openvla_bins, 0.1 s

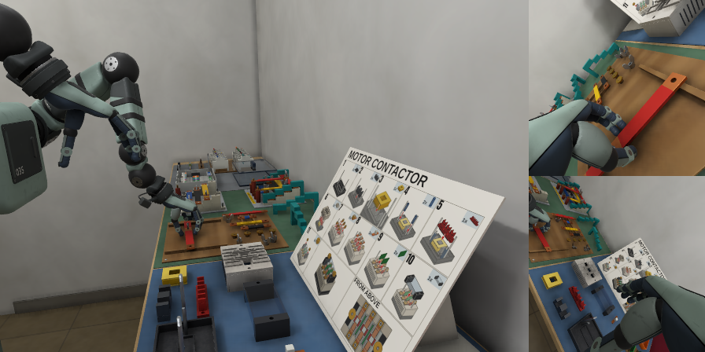R -254 -29 552, 3 97 23, 89 -14 44, 81, tips 13 -10 103, 18 89 104, 3 90 105, -11 90 102. L -215 156 1010, 9 96 25, -96 15 -22, 25, tips 13 -20 104, 20 -58 105, 5 -58 105, -8 -34 55. Base. Camera 394, -4 -97 -23

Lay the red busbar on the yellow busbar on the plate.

128 128 128 128 128 128 255 128 128 128 128 128 128 128 128 128 128 128 128 128 128 128 128 128 128 53 128 127 128 128 129 128 128 128 128 128 128 128 128 128 128
